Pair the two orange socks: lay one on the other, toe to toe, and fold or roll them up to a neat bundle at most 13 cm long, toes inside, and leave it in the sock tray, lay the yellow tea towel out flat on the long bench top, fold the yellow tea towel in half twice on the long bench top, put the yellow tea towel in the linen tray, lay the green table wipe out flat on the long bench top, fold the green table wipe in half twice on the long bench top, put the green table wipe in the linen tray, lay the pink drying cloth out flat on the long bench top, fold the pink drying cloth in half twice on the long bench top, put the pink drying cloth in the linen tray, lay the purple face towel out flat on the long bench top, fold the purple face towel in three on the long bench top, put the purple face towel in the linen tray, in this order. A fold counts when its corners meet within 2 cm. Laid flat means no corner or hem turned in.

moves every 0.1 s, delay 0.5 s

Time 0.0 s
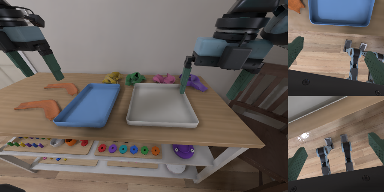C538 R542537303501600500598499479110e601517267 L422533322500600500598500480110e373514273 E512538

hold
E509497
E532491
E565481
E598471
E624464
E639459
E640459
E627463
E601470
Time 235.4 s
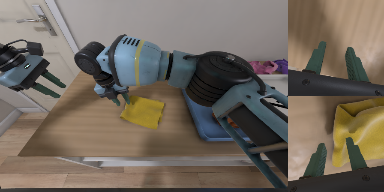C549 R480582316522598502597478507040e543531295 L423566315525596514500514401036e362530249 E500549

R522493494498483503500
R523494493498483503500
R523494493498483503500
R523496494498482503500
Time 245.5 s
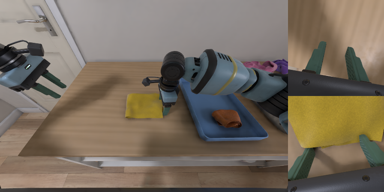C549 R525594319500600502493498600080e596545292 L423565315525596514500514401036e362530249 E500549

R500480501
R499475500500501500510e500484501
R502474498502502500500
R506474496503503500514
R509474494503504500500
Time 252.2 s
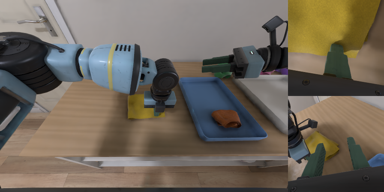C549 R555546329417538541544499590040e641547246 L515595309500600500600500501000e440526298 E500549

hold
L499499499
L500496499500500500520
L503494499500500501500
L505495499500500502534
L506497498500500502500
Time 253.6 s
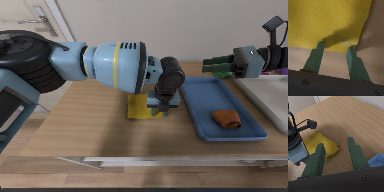C549 R555546329417538541544499590040e641547246 L518594308497600500600503501040e443525297 E500549

L498504500499500500494
L497504500
L496504500499500500495
L495504500
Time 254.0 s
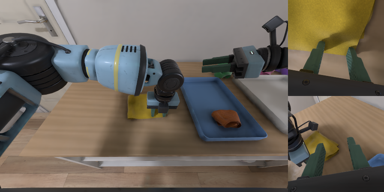C549 R555546329417538541544499590040e641547246 L517595308497600500600503501034e443526298 E500549

L496504500500500499494
L496504500
L497504500499500500494
L496504500
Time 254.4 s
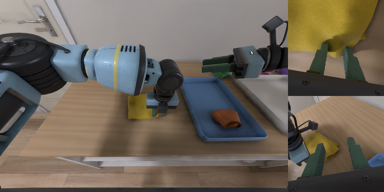C549 R555546329417538541544499590040e641547246 L516595308497600500600503501023e443526298 E500549

L496504499500500500497
L495504500
L496504500499500500495
L496504500
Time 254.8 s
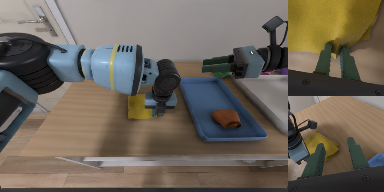C549 R555546329417538541544499590040e641547246 L515595308497600500600503501011e441526298 E500549

L496504500
hold
hold
hold
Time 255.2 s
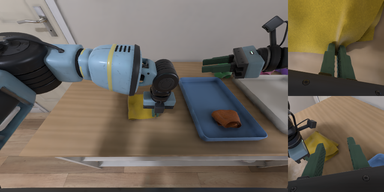C549 R555546329417538541544499590040e641547246 L514595308497600500600503501002e440526298 E500549

L498493500e499493499
L497481501
L497468501500501500500
L496461502501502500500
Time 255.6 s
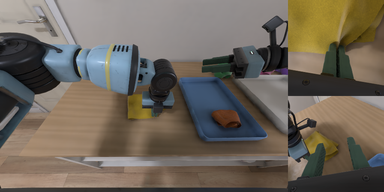C549 R555546329417538541544499590040e641547246 L513595308497600500600503501002e439526298 E500549

L494463504504506503500e497477494
L492469506506510505500
L492474507507513506500
L491477508508514506500
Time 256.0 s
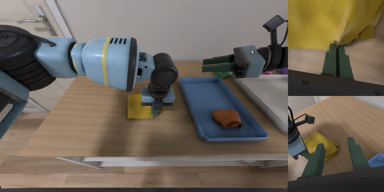C549 R555546329417538541544499590040e641547246 L512587308497600500600503500002e438521296 E500549

L490479508508514506500
L489480508508513506500e496482493
L489481509508513506500
L489481510508513506500
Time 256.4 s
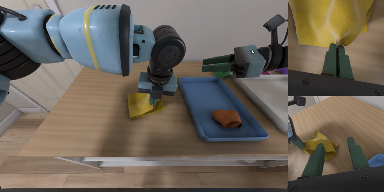C549 R555546329417538541544499590040e641547246 L509572311491599510598510485002e437512294 E500549

L488483511508513506500
L488483510508513506500
L488483510508514506500
L488483509508514506500
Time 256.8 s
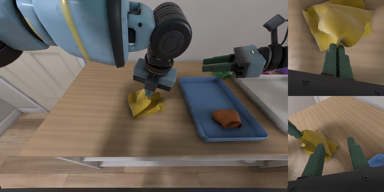C549 R555546329417538541544499590040e641547246 L505564314487597522593520469002e435505291 E500549

L487483510508513506500e485495495
L487482510508513506500e484501498
L486481511508513506500
L486479512509513506500
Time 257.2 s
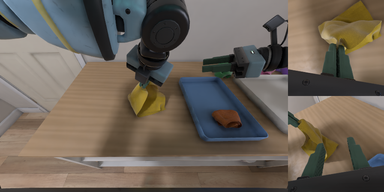C549 R555546329417538541544499590040e641547246 L499557319484592537583532455002e431501289 E500549

L487476512509514505500
L488474512508514505500e481503497
L487472513508513506500
L486471515508513506500
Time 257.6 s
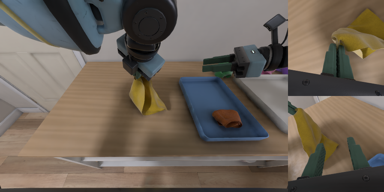C549 R555545329417538541544499590040e641547246 L494549323485585550569545444002e424499287 E500549

L485466514508513506500e480503494
L484464514508513506500
L483464516508513506500e479507495
L482462516509513506500e479508495
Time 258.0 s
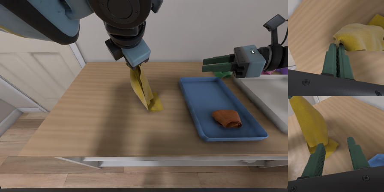C549 R555546329417538541544499590040e641547246 L488538328490577563553557438002e416499285 E500549

L482463515508513505500
L483461514508513505500e484507496
L484461514508512505500
L484462515507511505500
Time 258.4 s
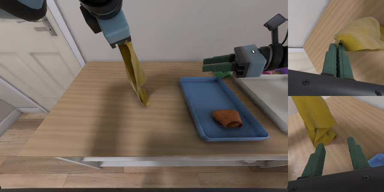C549 R555545328417538541544499590040e641547246 L481522335498568573535569436002e407499282 E500549

L484461514507511505500e492505498
L485462513507511505500
L488471511505508504500
L492480507504506503500
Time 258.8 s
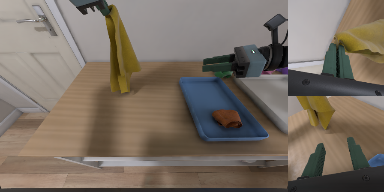C549 R555546329417538541544499590040e641547246 L474506341507560580517578440002e400503280 E500549

L497490503
L499497501
hold
hold
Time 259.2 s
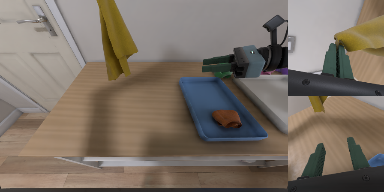C549 R555546329417538541544499590040e641547246 L467490347516553583502584446002e398503279 E500549

hold
hold
hold
hold
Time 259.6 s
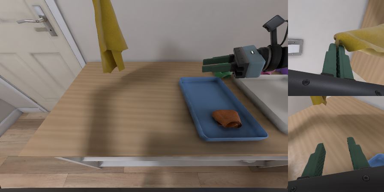C549 R555546329417538541544499590040e641547246 L466488348517552584500585447002e397503278 E500549

hold
hold
hold
hold
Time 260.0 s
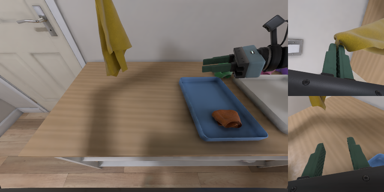C549 R555546329417538541544499590040e641547246 L466488348517552584500585447002e397503278 E500549

hold
hold
hold
hold
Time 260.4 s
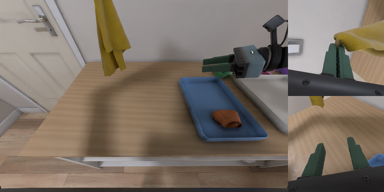C549 R555546329417538541544499590040e641547246 L466488348517552584501585447002e397503279 E500549

hold
hold
hold
hold
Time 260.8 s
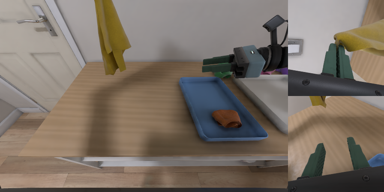C549 R555546329417538541544499590040e641547246 L466488348517552584501585447002e397503279 E500549

hold
hold
hold
hold
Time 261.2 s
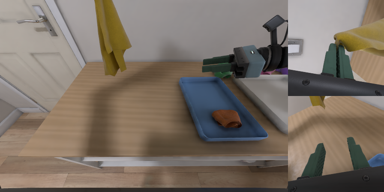C549 R555546329417538541544499590040e641547246 L466488348517552584501585447002e397503279 E500549

hold
hold
hold
hold
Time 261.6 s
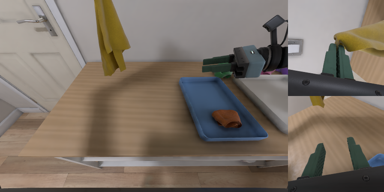C549 R555546329417538541544499590040e641547246 L466488348517552584501585447002e397503279 E500549

hold
hold
hold
hold
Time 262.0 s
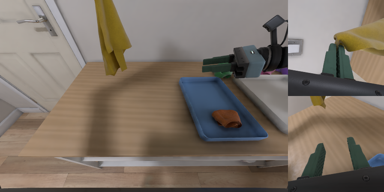C549 R555546329417538541544499590040e641547246 L466488348517552584501585447002e397503279 E500549

hold
hold
hold
hold
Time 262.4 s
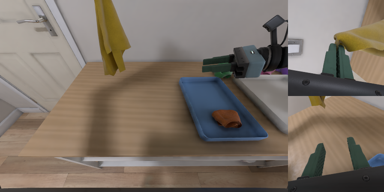C549 R555546329417538541544499590040e641547246 L466488348517552584501585447002e397503279 E500549

hold
hold
hold
hold
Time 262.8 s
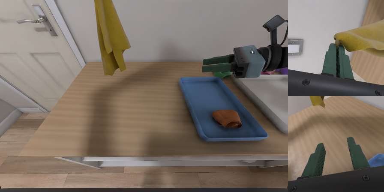C549 R555546329417538541544499590040e641547246 L466488348517552584501585447002e397503279 E500549

hold
hold
hold
hold
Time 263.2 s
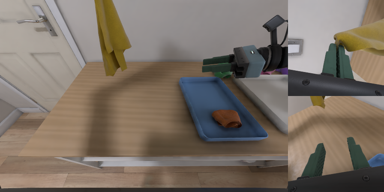C549 R555546329417538541544499590040e641547246 L466488348517552584501585447002e397503279 E500549

hold
hold
hold
hold
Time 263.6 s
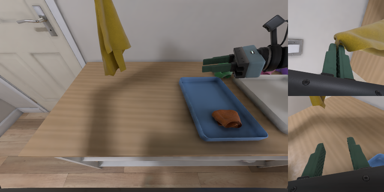C549 R555546329417538541544499590040e641547246 L466488348517552584501585447002e397503279 E500549

hold
hold
hold
hold
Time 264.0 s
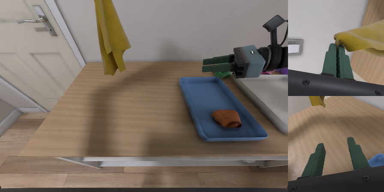C549 R555546329417538541544499590040e641547246 L466488348517552584501585447002e397503279 E500549

hold
hold
hold
R499500500
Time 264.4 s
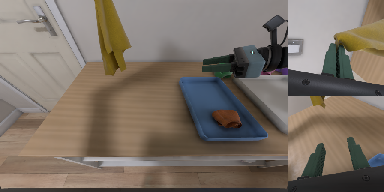C549 R555546329417538541544499590040e641547246 L466488348517552584501585447002e397503279 E500549

R493499501500501501500 L501500502500497500500
R486497502501502501500 L502500503500494500500
R481496502501504501500 L503501504500491500500
R477495502501505502500 L502500505501489500500
R475494502501505502500 L502501505501489500500
R476494502502505502500e494495513 L503501505500489500500
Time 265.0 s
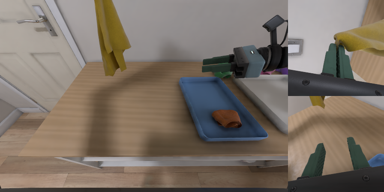C549 R553546329417537542545500589040e641547247 L467488348515552584502585447002e398502279 E500549

R475495503502506502500 L502501505500488500500
R474495502501506502500 L502501505500488500500
R475495502501505502500 L502501505501488500500
R476496502502505502500 L502502505500488500500
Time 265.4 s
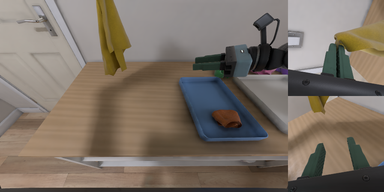C549 R544544330419535547550499587040e638547252 L468489350504552586509585448002e403500280 E500549

R475496502502505502500 L503501505500489500500
R475497503501505502500 L503500505500489500500
R474497503501506502500 L503500504500488500500
R474496502501506502500e481505522 L503501504501488500500
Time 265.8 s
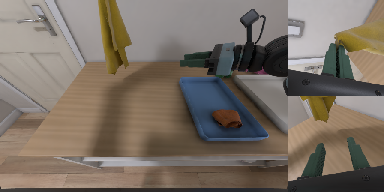C549 R533541331422532554557499582040e635545258 L468489352488552585518585451002e411497282 E500549

R474495502502505502500 L502501504501488500500
R475495502502505502504 L502501503500489500500
R475495502501506502500 L502501503500489500500
R475494502501506502500 L503501504500488500500
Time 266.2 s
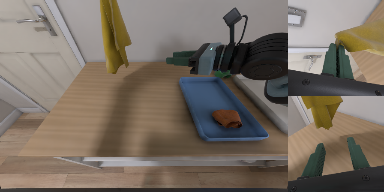C549 R522540332426528561563499578040e628547267 L470489354474552581527585454002e420494283 E500549

R475495502502505502500 L503501504500488500500
R476496502502505502500e474503518 L503501503500489500500
R481497502501504501500 L502501502501492500500
R488497501501503501500 L501501501501494500500
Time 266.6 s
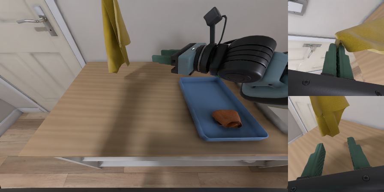C549 R510538333430525567569499572044e618550277 L471490356460552576534585460002e428493284 E500549

R494499500 L500500501
hold
R500500500
hold
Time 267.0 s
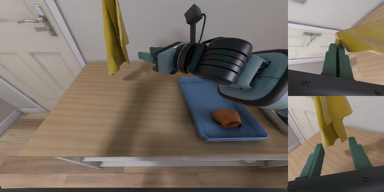C549 R500536334435521573574500567044e608552285 L472490357449552569540585466002e438493285 E500549

hold
hold
hold
hold
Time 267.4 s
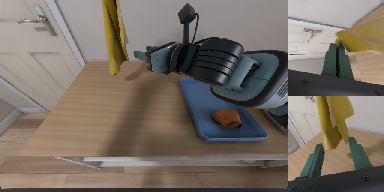C549 R499536334435521574575500566044e606553286 L472490357447552567541585467002e439493285 E500549

hold
L500500500497502503500
L500500500495505506500
L500500500493507509500e500495496
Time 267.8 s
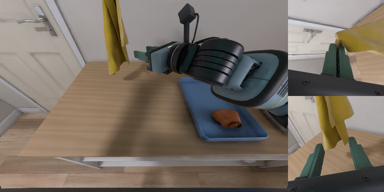C549 R499536334435521574575500566044e606553286 L472490357447552567541585467002e439493285 E500549

L500500500492508511500
L500500500491509512500
L500500500491509512500
L500500500491509511500
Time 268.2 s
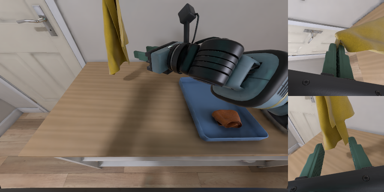C549 R499536334435521574575500566044e606553286 L472490357447552567536585462002e439492284 E500549

L501500500491509511500
L500500500491509512500
L500500500491509512500
L500500500491509512500
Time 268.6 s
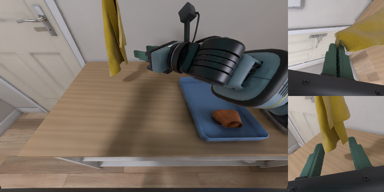C549 R499535334435521574575500566044e606552286 L471490357447552567516584448002e440490283 E500549

L500500500491509512500
L501500500491509512500
L500500500491509511500
L500500500491509511500
